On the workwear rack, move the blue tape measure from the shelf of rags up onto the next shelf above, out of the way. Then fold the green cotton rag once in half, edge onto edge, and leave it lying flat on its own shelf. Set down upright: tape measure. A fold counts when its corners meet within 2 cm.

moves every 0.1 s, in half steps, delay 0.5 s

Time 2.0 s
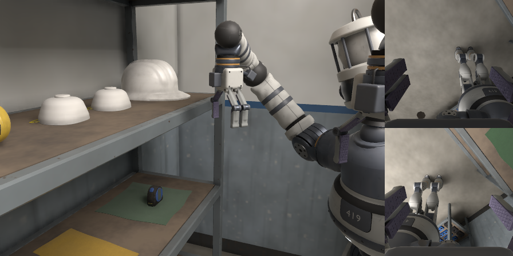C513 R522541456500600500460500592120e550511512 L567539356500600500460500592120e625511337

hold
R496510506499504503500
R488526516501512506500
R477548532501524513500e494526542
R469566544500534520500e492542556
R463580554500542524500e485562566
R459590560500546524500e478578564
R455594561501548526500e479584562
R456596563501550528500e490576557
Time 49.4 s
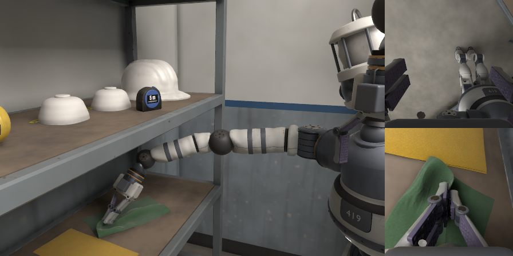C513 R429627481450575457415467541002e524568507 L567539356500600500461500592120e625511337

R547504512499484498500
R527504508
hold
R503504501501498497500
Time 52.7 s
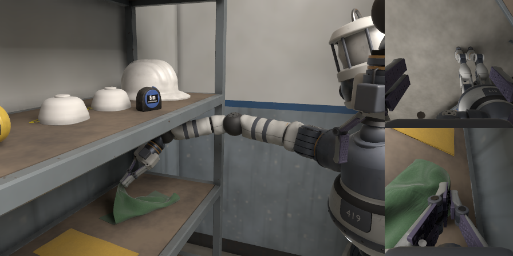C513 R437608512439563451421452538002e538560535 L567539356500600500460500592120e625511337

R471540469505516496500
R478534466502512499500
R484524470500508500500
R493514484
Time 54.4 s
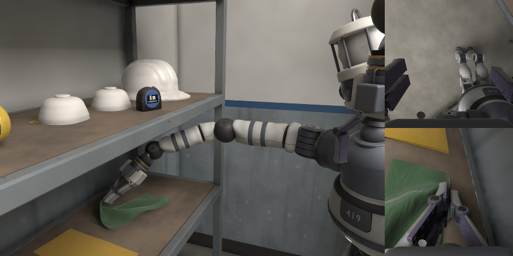C513 R424618499432565467429452551002e528562519 L567539356500600500460500592120e625511337

hold
hold
hold
hold
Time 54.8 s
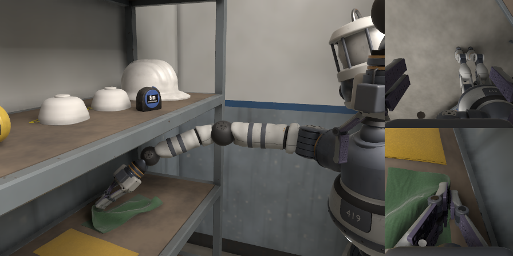C513 R420620492430565472433452557002e525563512 L567539356500600500461500592120e625511337

R505504496
R508508492
R510510489
R511508491499500498524
hold
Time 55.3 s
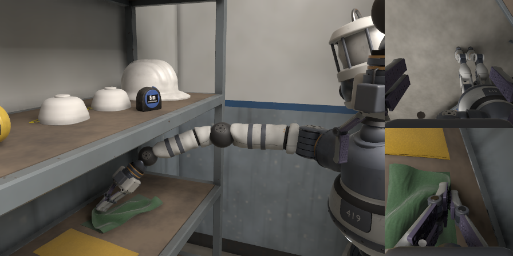C513 R421622492433569474432456558002e524564509 L567539356500600500460500592120e625511337

R504502498
hold
hold
hold
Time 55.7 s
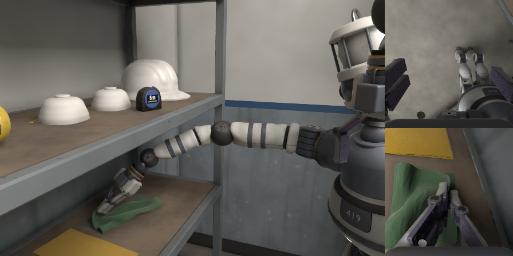C513 R422624491433569474432456558002e525562510 L567539356500600500460500592120e625511337

R498496501
R492482497498498505500
R489468496495492509508
R501460502496482511500
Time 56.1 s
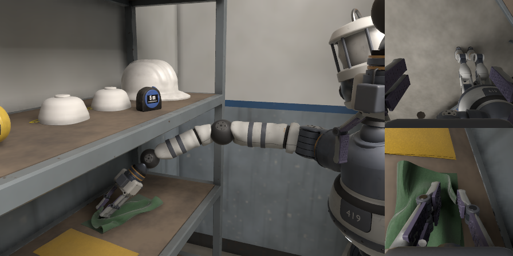C513 R423624490433570473432457559026e525561511 L567539356500600500460500592120e625511337

R517464514502470510518
R534474522510464507500
R543484529515460504528
R551490530518460501500
R551492530517460499507
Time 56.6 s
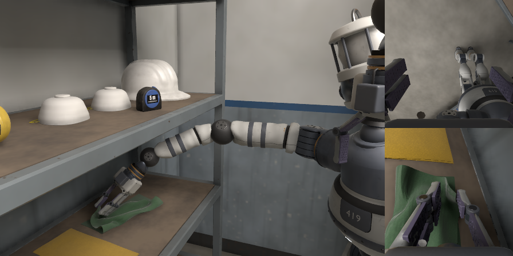C513 R422621490432567471432455558026e525561512 L567539356500600500461500592120e625511337

R544494526515466500500
R534496522513472499500
R521500513508484499500
R509500505
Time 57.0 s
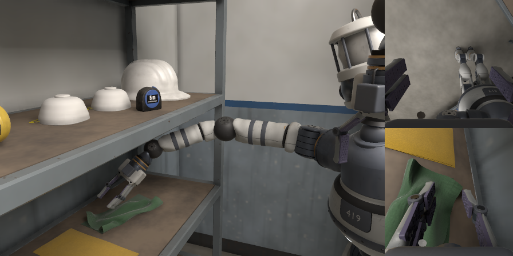C513 R427616494436566460423450540054e529560521 L567539356500600500460500592120e625511337

hold
hold
hold
Re502510504
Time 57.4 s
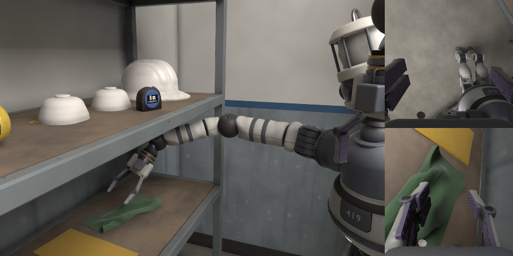C513 R436614499446570454417446515061e533559527 L567539356500600500460500592120e625511337

Re505518507
Re503522507
Re505522507
Re502524505
Re504524505
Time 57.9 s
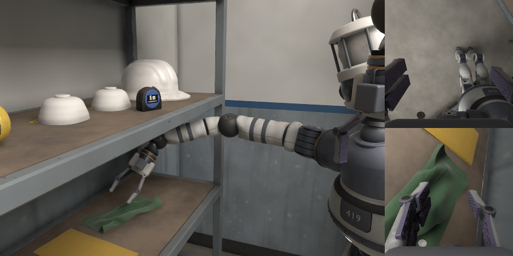C513 R437614500447571453416447513061e533559527 L567539356500600500461500592120e625511337

Re503524503
Re503522501
Re502522499
hold
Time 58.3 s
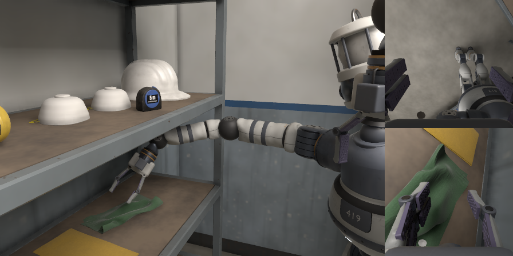C513 R437614500448571453416447512061e534563528 L567539356500600500460500592120e625511337

hold
hold
R499500498503500501503
R488498497510504502500
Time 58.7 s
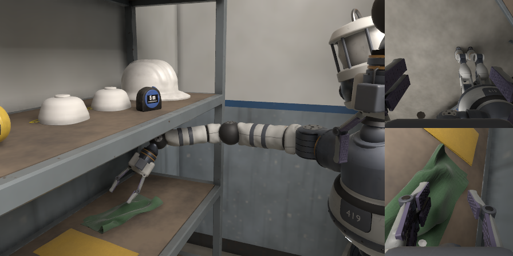C513 R437614500447571453416447513061e534567529 L567539356500600500461500592120e625511337

R476498495519508504506
R461496491530514509500
R454496490538516512503
R447494489541518513500
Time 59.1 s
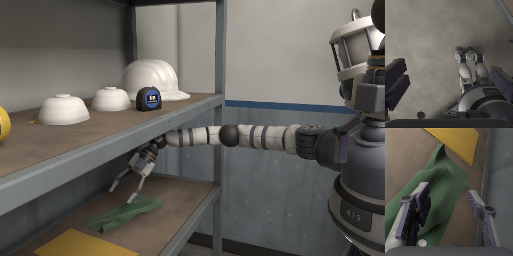C513 R437614500447571453416447513061e534569529 L567539356500600500460500592120e625511337

R447494489541520514500
R451500489536518512500
R459508492531514510500
R472520495520510506500
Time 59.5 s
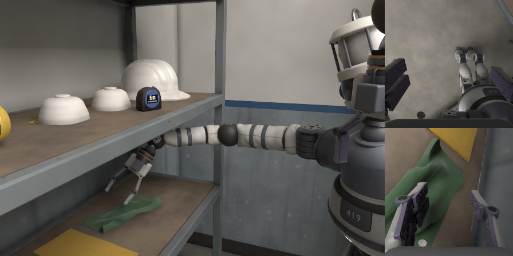C513 R433614499444575465418443510067e532567526 L567539356500600500460500592120e625511337

R484530498510506502503
R491534500503502501500
R494532501
R497520499
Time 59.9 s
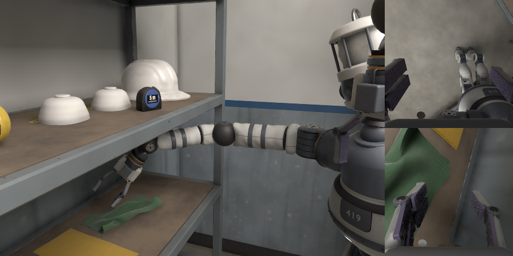C513 R423613496435575491424435503070e527564515 L567539356500600500460500592120e625511337

hold
R500500500
hold
hold
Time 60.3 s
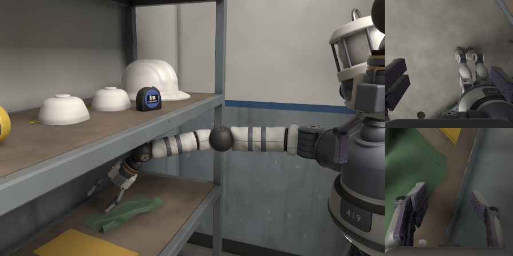C513 R419618496433574501426433501070e524567506 L567539356500600500460500592120e625511337

hold
hold
R500502500
R500508500
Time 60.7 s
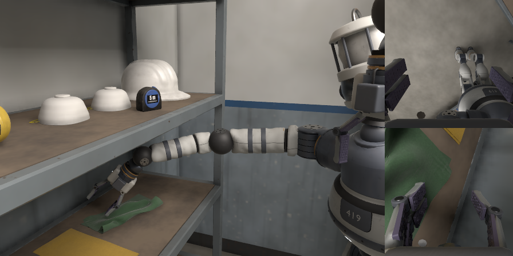C513 R418621496432574501426432500073e523568505 L567539356500600500460500592120e625511337

R500512500
R500512500
R500512500
R500514500
R500514500
R500500500
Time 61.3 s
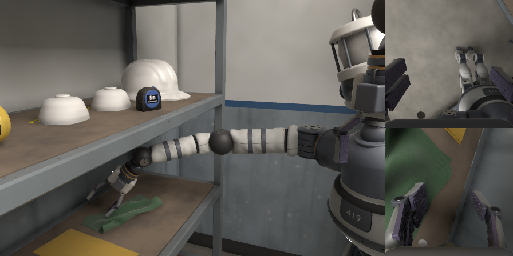C513 R418622496432574501426432500073e523569505 L567539356500600500460500592120e625511337

hold
hold
hold
hold
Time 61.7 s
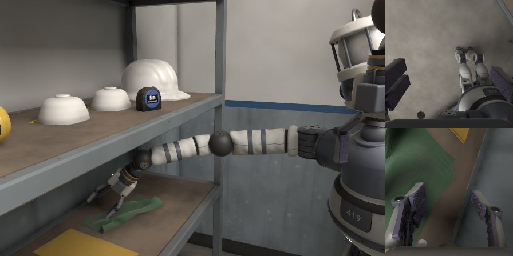C513 R418624496432574501426432501072e523570504 L567539356500600500460500592120e625511337

hold
hold
R500504500500502500500
R504506500500506500500
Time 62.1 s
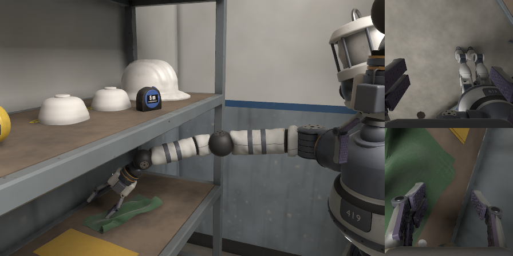C513 R418624496432574501426432500073e523570504 L567539356500600500460500592120e625511337

R513506501500516500500
R521504504500526500500
R529504507500534500500
R532502508500538500500
R534502507500540500500
R534502507500542500500
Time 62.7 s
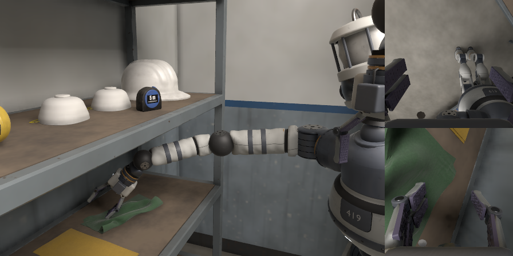C513 R419624496432574503426432502072e523570504 L567539356500600500460500592120e625511337

R534502507499540498500
R534502507500540500500
R534502507500540500500
R534502507500540500500e493504479
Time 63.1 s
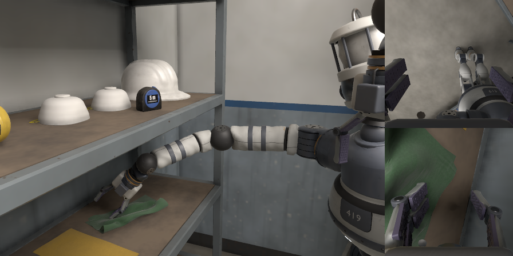C513 R424624497434573517429432518072e524566508 L567539356500600500460500592120e625511337

R536502506499542498500e497504477
R539502505499542498500e494506476
R543502503502540499500
R544502505502540499500
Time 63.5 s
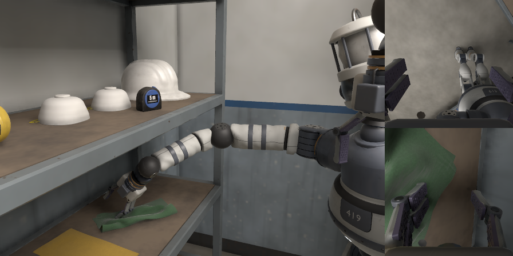C513 R431624498441573534437432537072e524563506 L567539356500600500460500592120e625511337

R547502503502540499500
R549502502499542498500
R551502502499542498500
R553502501499540498500
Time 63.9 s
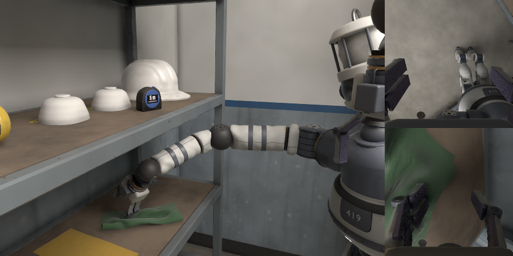C513 R438624499452574548448432553072e523564503 L567539356500600500460500592120e625511337

R551502502502538499500
R547502501502534499500
R531502501502524499500
hold
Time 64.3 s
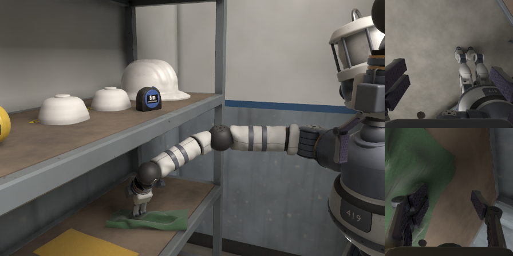C513 R447624500466574559464432564072e522564499 L567539356500600500460500592120e625511337

hold
hold
R513504499499500498500
R527504497e506498528
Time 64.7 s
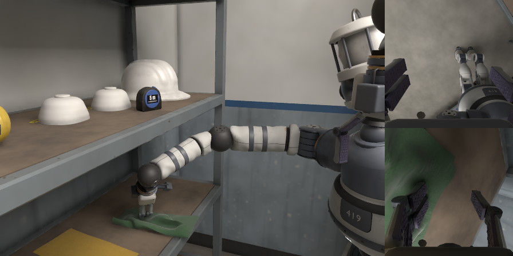C513 R456624500481573565480432571072e522563497 L567539356500600500460500592120e625511337

R541502495e507496541
R550502495
R553502492
R555502491
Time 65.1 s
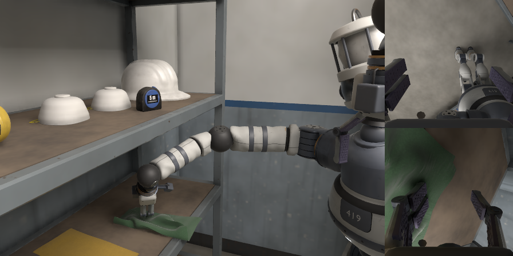C513 R457624500483573566482432571072e522563496 L567539356500600500461500592120e625511337

R554502489
R554502489
R554502489
R554502489e506484513
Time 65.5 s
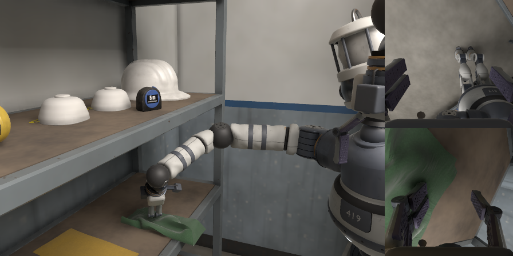C513 R465624499482573566481432571072e523562503 L567539356500600500460500592120e625511337

R554502489e506476508
R552502490e504474505
R548504490e503476501
R538504492e501478497
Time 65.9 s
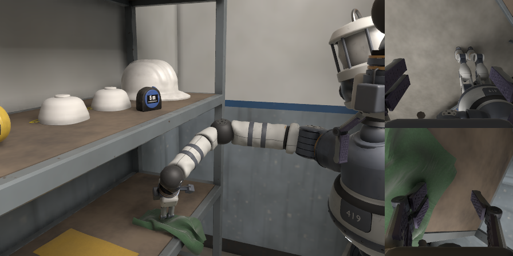C513 R475624497482573566481432571072e524560509 L567539356500600500461500592120e625511337

R522502495e500484496
hold
R503502501
hold
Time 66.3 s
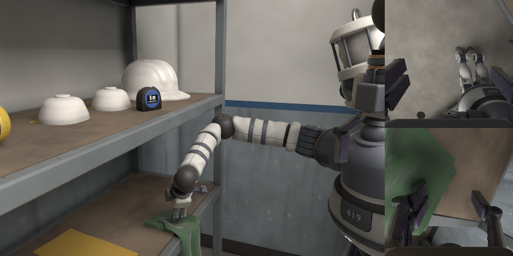C513 R484624495482573565481432571072e526557511 L567539356500600500461500592120e625511337

hold
R500502500
hold
hold
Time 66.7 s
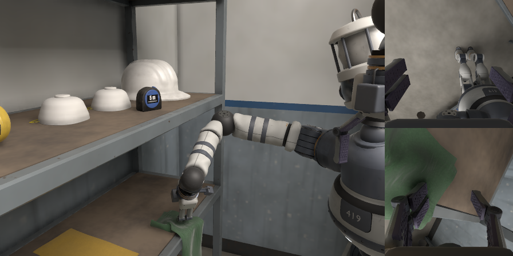C513 R489624494483573566481432571072e526553511 L567539356500600500460500592120e625511337

hold
hold
hold
hold
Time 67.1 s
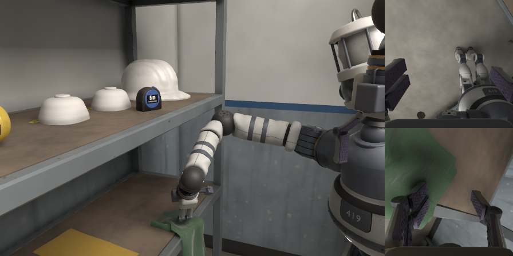C513 R489624494483574566481432571072e526553511 L567539356500600500460500592120e625511337

hold
hold
hold
hold
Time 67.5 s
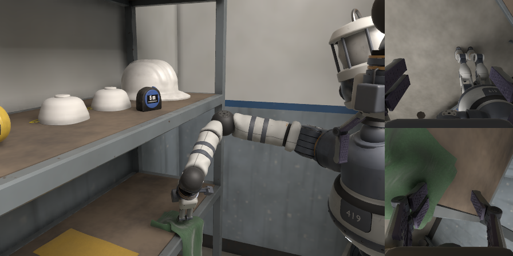C513 R489624494483574566481432571072e526553511 L567539356500600500460500592120e625511337

hold
hold
hold
hold
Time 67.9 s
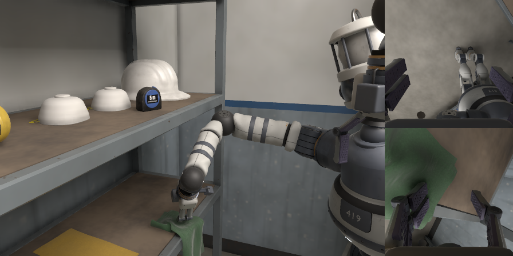C513 R489624494483574566481432571072e526553511 L567539356500600500460500592120e625511337

hold
R486502508
R474502516
R458502523
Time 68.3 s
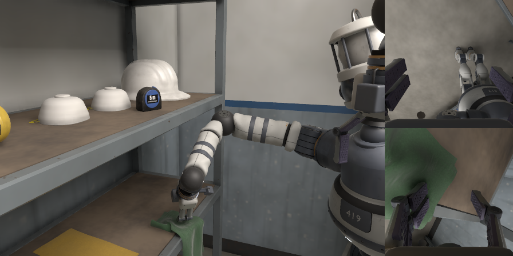C513 R489624494483573566481432571072e526553511 L567539356500600500460500592120e625511337

R450502526
R448502530
R446502531
R446502531
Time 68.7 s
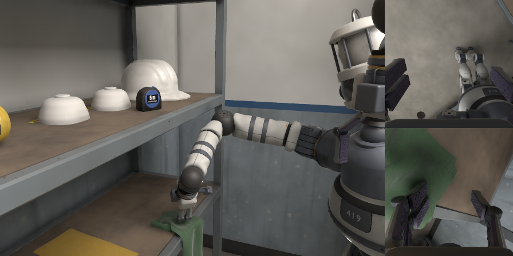C513 R488624494483574566481432571072e526553511 L567539356500600500460500592120e625511337

R446502531
R444502531
R442502532e494518487
R442502532
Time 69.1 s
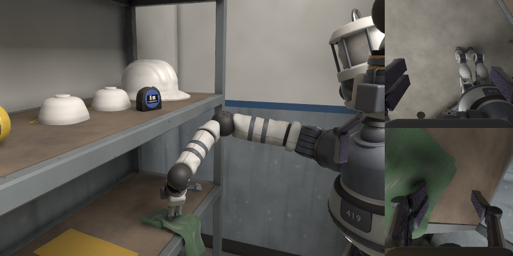C513 R479624499484574566481432571072e525554510 L567539356500600500460500592120e625511337

R442502532
R441502530
R439502531
R440502533
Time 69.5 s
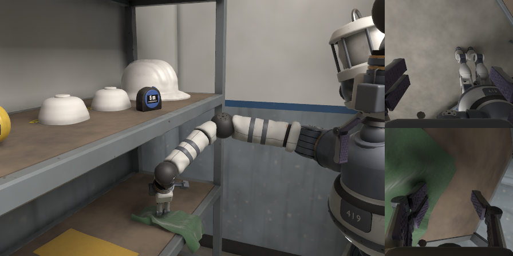C513 R468624505484574566481433571072e525555508 L567539356500600500460500592120e625511337

R442502532
R449502527
R461502520e501566412
R477504512e505558421
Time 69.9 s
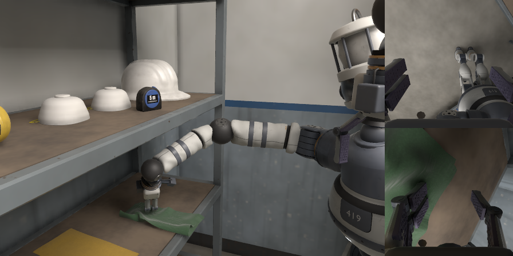C513 R457624511484574565481433571072e523559504 L567539356500600500460500592120e625511337

Re506534454
hold
hold
hold
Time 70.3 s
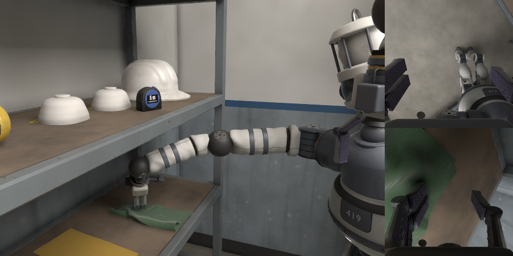C513 R447624516484574565481433572072e521566493 L567539356500600500460500592120e625511337

R497500499501496502500e495468548
R507502495501492502500e496440589
R520504496500490500500e500438594
R520504491499484498500e506456574
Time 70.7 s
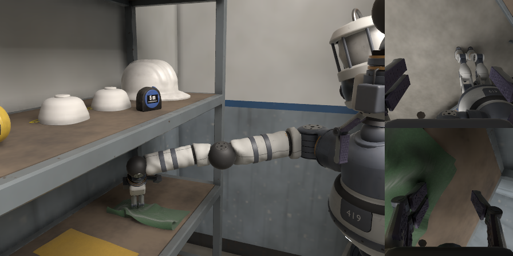C513 R446624517483574565481433571072e522573483 L567539356500600500461500592120e625511337

R506502489499474498500
R498504490499466498500
R495502489497460499500
R494502487497460499500
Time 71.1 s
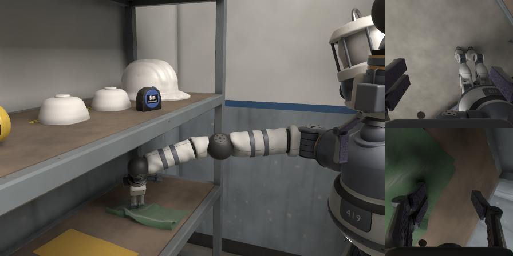C513 R446624516480573565479432570072e521568490 L567539356500600500460500592120e625511337

R494502487500460500500
R493502488500460500500
R494502487500460500500
R495502485500460500500
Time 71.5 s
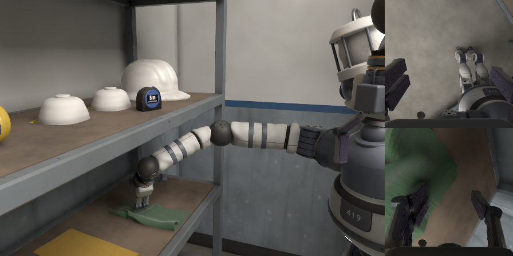C513 R447624514469573561467432565072e523560503 L567539356500600500461500592120e625511337

R497502484500460500500
R498502481498458501500e522498545
R500502480498460501500e525504546
R504502479500460500500
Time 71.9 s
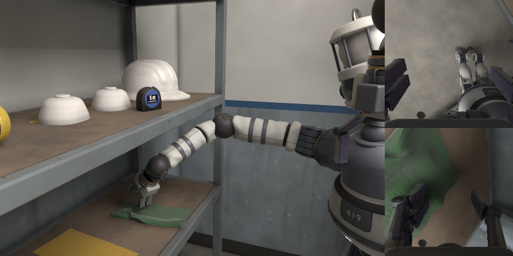C513 R446624512454573550450432554072e526556513 L567539356500600500460500592120e625511337

R505502476500460500500
R507502475500460500500
R507500475500460500500
R509502476500458500500
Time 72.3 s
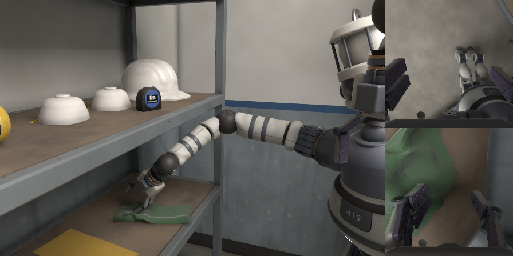C513 R446624509444573538439432541072e530554521 L567539356500600500461500592120e625511337

R508502474500458500500
R508502474500460500500
R507500475500460500500
R507502477497460499500
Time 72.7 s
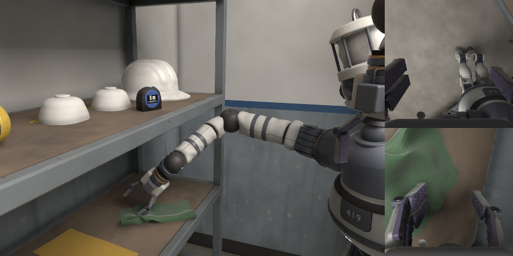C513 R447624504435573520430432521072e534555528 L567539356500600500460500592120e625511337

R509502476497460499500
R509502476500462500500
R508502479500466500500
R504502485500474500500
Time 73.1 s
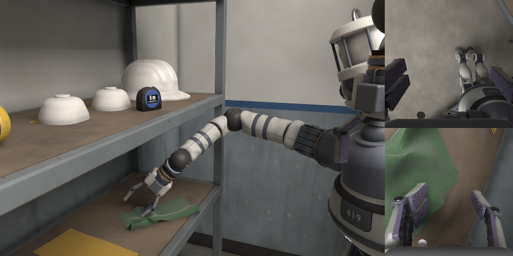C513 R449624499432573504427432504072e538555533 L567539356500600500460500592120e625511337

R501502493500484500500
hold
hold
hold
